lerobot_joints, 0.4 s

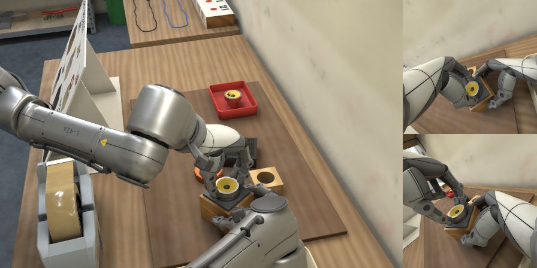R joints 27 2 -28 56 84 -43 -12, 574 108 49, -36 79 -50, 91 41 0, 66, tips 12 10 134, 25 91 136, 7 92 136, -11 92 131. L joints 16 16 -48 95 -16 -82 75, 569 120 99, 3 1 -100, -93 -36 -3, 37, tips 14 -23 134, 26 -76 136, 7 -76 135, -11 -47 60. Torso joints 942. Base. Camera 341 -431 668, 25 75 -61, 93 -35 -5
{"right_j1.pos": 26.6, "right_j2.pos": 2.4, "right_j3.pos": -27.7, "right_j4.pos": 56.1, "right_j5.pos": 84.4, "right_j6.pos": -43.4, "right_j7.pos": -12.4, "right_grip.pos": 63, "right_thumb_x.pos": 11.9, "right_thumb_y.pos": 9.6, "right_thumb_z.pos": 133.6, "right_index_x.pos": 25.4, "right_index_y.pos": 90.9, "right_index_z.pos": 135.7, "right_middle_x.pos": 7.3, "right_middle_y.pos": 91.7, "right_middle_z.pos": 135.8, "right_ring_x.pos": -10.6, "right_ring_y.pos": 92.2, "right_ring_z.pos": 131.4, "left_j1.pos": 15.8, "left_j2.pos": 15.5, "left_j3.pos": -47.9, "left_j4.pos": 94.6, "left_j5.pos": -15.6, "left_j6.pos": -81.8, "left_j7.pos": 74.9, "left_grip.pos": 36, "left_thumb_x.pos": 14.0, "left_thumb_y.pos": -22.7, "left_thumb_z.pos": 134.1, "left_index_x.pos": 26.2, "left_index_y.pos": -75.7, "left_index_z.pos": 135.7, "left_middle_x.pos": 6.8, "left_middle_y.pos": -76.3, "left_middle_z.pos": 135.4, "left_ring_x.pos": -11.2, "left_ring_y.pos": -46.6, "left_ring_z.pos": 60.0, "t1.pos": 941.8, "forward.pos": 0.0, "left.pos": 0.0, "turn_left.pos": 0.0}

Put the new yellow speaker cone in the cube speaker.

{"right_j1.pos": 26.7, "right_j2.pos": 2.3, "right_j3.pos": -27.6, "right_j4.pos": 55.6, "right_j5.pos": 84.7, "right_j6.pos": -43.4, "right_j7.pos": -13.1, "right_grip.pos": 49, "right_thumb_x.pos": 14.9, "right_thumb_y.pos": 54.6, "right_thumb_z.pos": 122.6, "right_index_x.pos": 22.7, "right_index_y.pos": 64.9, "right_index_z.pos": 131.7, "right_middle_x.pos": 6.6, "right_middle_y.pos": 78.8, "right_middle_z.pos": 134.4, "right_ring_x.pos": -10.9, "right_ring_y.pos": 85.2, "right_ring_z.pos": 131.1, "left_j1.pos": 15.6, "left_j2.pos": 15.4, "left_j3.pos": -48.0, "left_j4.pos": 93.8, "left_j5.pos": -15.8, "left_j6.pos": -81.0, "left_j7.pos": 75.2, "left_grip.pos": 22, "left_thumb_x.pos": 16.0, "left_thumb_y.pos": -32.8, "left_thumb_z.pos": 133.1, "left_index_x.pos": 25.1, "left_index_y.pos": -69.3, "left_index_z.pos": 134.0, "left_middle_x.pos": 6.8, "left_middle_y.pos": -72.9, "left_middle_z.pos": 134.3, "left_ring_x.pos": -11.3, "left_ring_y.pos": -46.6, "left_ring_z.pos": 59.9, "t1.pos": 941.6, "forward.pos": 0.0, "left.pos": -0.1, "turn_left.pos": 0.0}
